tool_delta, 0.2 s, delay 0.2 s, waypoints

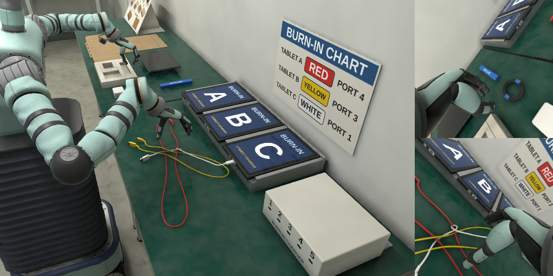R -108 616 899, 0 100 -1, 93 1 36, 81, tips 13 -10 103, 18 89 104, 3 89 105. L -344 588 1428, 0 100 0, -98 0 -19, 20, tips 13 -23 104, 18 -55 105, 3 -56 105. Base. Camera 720, 0 58 82, 100 0 0

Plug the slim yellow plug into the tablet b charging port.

R537476500501503487483t500513501i500487501m500487500 L500500500500500500501t500500500i500500500m500500500 B500500500
